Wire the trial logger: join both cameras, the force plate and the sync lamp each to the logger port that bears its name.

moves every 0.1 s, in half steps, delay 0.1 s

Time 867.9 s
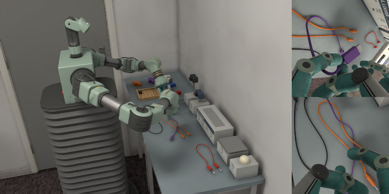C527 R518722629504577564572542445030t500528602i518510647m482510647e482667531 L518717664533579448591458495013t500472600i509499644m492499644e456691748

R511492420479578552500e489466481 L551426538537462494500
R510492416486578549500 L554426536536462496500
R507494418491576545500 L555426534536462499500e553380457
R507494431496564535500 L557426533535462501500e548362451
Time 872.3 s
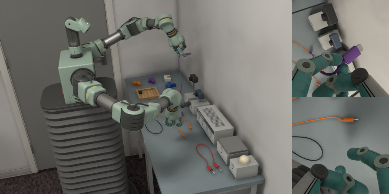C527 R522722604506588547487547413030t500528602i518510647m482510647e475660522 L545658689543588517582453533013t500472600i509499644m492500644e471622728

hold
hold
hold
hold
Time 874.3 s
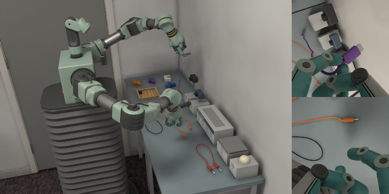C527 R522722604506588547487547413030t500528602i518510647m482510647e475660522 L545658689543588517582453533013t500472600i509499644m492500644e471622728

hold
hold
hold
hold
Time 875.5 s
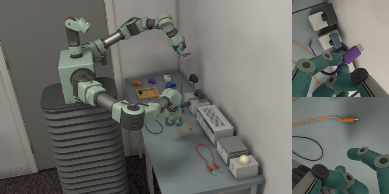C527 R522722604506588547487547413030t500528602i518510647m482510647e475660522 L545658689543588517582453533013t500472600i509499644m492500644e471622728

hold
hold
hold
hold
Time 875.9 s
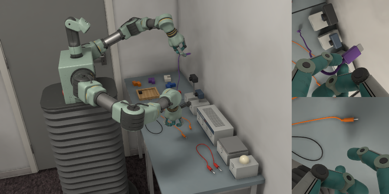C527 R522722604506588547487547413030t500528602i518510647m482510647e475660522 L545658689543588517582453533013t500472600i509499644m492500644e471622728

hold
hold
hold
hold
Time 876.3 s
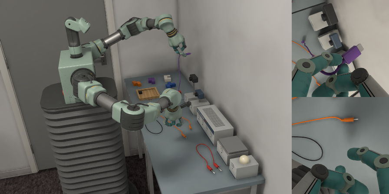C527 R522722604506588547487547413030t500528602i518510647m482510647e475660522 L545658689543588517582453533013t500472600i509499644m492500644e471622728

hold
hold
hold
hold
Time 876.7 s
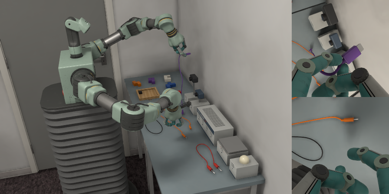C527 R522722604506588547487547413030t500528602i518510647m482510647e475660522 L545658689543588517582453533013t500472600i509499644m492500644e471622728

hold
hold
hold
hold
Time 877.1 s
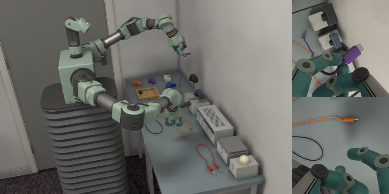C527 R522722604506588547487547413030t500528602i518510647m482510647e475660522 L545658689543588517582453533013t500472600i509499644m492500644e471622728

hold
hold
hold
hold
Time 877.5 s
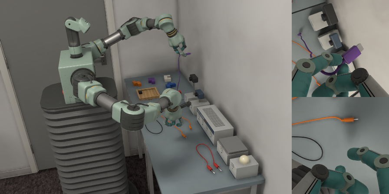C527 R522722604506588547487547413030t500528602i518510647m482510647e475660522 L545658689543588517582453533013t500472600i509499644m492500644e471622728

hold
hold
hold
hold
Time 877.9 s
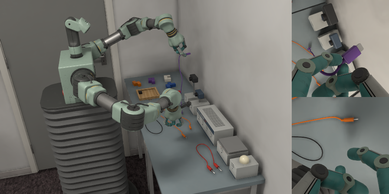C527 R522722604506588547487547413030t500528602i518510647m482510647e475660522 L545658689543588517582453533013t500472600i509499644m492500644e471622728

hold
hold
hold
hold
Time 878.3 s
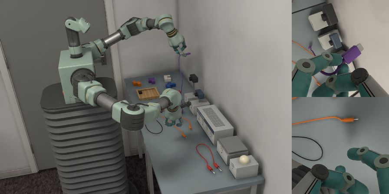C527 R522722604506588547487547413030t500528602i518510647m482510647e475660522 L545658689543588517582453533013t500472600i509499644m492500644e471622728

hold
hold
hold
hold
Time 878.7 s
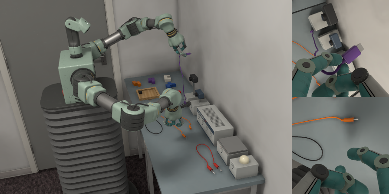C527 R522722604506588547487547413030t500528602i518510647m482510647e475660522 L545658689543588517582453533013t500472600i509499644m492500644e471622728

hold
hold
hold
hold
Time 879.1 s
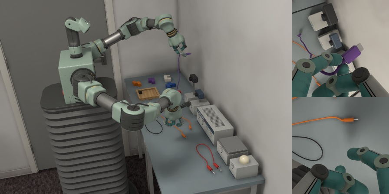C527 R522722604506588547487547413030t500528602i518510647m482510647e475660522 L545658689543588517582453533013t500472600i509499644m492500644e471622728

hold
hold
hold
hold
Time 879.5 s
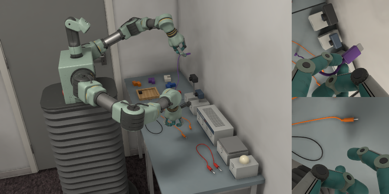C527 R522722604506588547487547413030t500528602i518510647m482510647e475660522 L545658689543588517582453533013t500472600i509499644m492500644e471622728

hold
hold
hold
hold
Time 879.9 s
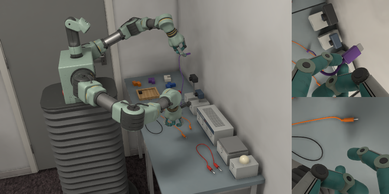C527 R522722604506588547487547413030t500528602i518510647m482510647e475660522 L545658689543588517582453533013t500472600i509499644m492500644e471622728

hold
hold
hold
hold
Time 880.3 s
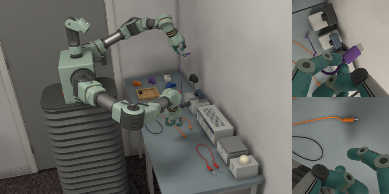C527 R522722604506588547487547413030t500528602i518510647m482510647e475660522 L545658689543588517582453533013t500472600i509499644m492500644e471622728

hold
L495498494
L493498485499502498500
L487500469
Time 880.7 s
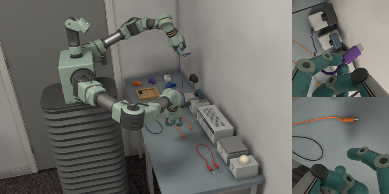C527 R522722604506588547487547413030t500528602i518510647m482510647e475660522 L545658689543588517582453533013t500472600i509499644m492500644e471622728

L482500455
L479502439500502500500
L477500430500504500500
L475504427
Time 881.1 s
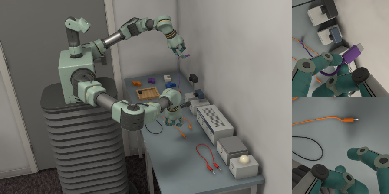C527 R522722604506588547487547413030t500528602i518510647m482510647e475660522 L542658680544588517582453532013t500472600i509499644m492500644e473621723

L474508430500504500500
L472520440e515518466
L470532452
L464550470500502500500
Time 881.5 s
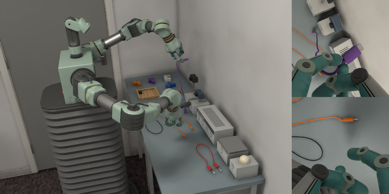C527 R522722604506588547487547413030t500528602i518510647m482510647e475660522 L538661668544588516583453530013t500472600i509499644m492500644e475623717

L460562484499504498500
L454578502500506500500
L450586516500508500500
L445596528500512500500
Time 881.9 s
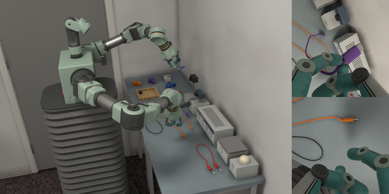C527 R522722604506588547487547413030t500528602i518510647m482510647e475660522 L533670665545588515583452528013t500472600i509499644m492500644e476628720

L440600535500514500500
L442604539498514501500e486564567
L447608540498512501500e486564557
L460614537497510503500
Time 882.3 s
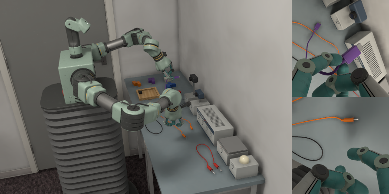C527 R522721604506588547487547413030t500528602i518510647m482510647e475660522 L524688670546588512585452522013t500472600i509499644m492500644e475639730

L476620534
L495624531495504504500e488584532
L509628526494502502500e488578523
L527628522494500502500
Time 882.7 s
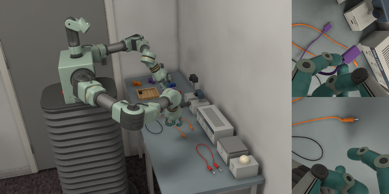C527 R522722604506588547487547413030t500528602i518510647m482510647e475660522 L519708676545589508587454519013t500472600i509499644m492500644e472651738

L540624519
L555614516
L563604512497500500500
L564584511
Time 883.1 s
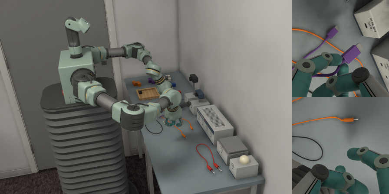C527 R522722604506588547487547413030t500528602i518510647m482510647e475660522 L527733680544590506587456520013t500472600i509499644m492500644e471669738

L559566510
L543542508
L528524505
L514508504
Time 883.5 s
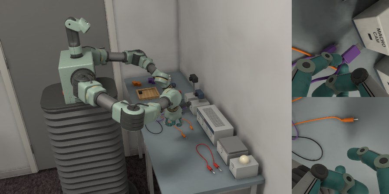C527 R522722604506588547487547413030t500528602i518510647m482510647e475660522 L536744681544590505588456521013t500472600i509499644m492500644e471675734

hold
hold
hold
L501496502506502500500
L504496502514504501500e519478470
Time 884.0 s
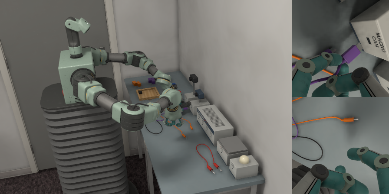C527 R522721604506588547487547413030t500528602i518510647m482510647e475660522 L538745681544590505587456521013t500472600i509499644m492500644e472676733

L508496501521506503500e526464460
L510496502524506503500
L508496501522506505500
L508496501521506503500
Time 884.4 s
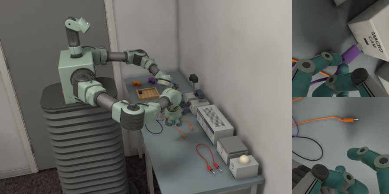C527 R522722604506588547487547413030t500528602i518510647m482510647e475660522 L540745681543589514589455512013t500472600i509499644m492500644e476670727

L508496503
L508496503
L507496505
L507498502
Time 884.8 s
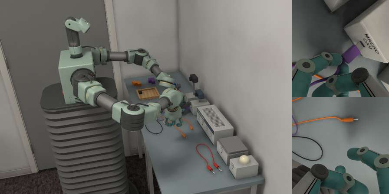C527 R522722604506588547487547413030t500528602i518510647m482510647e475660522 L542745682542588520589456507013t500472600i509499644m492500644e477669723

L510496502
L514494504
L517492504
L519490507
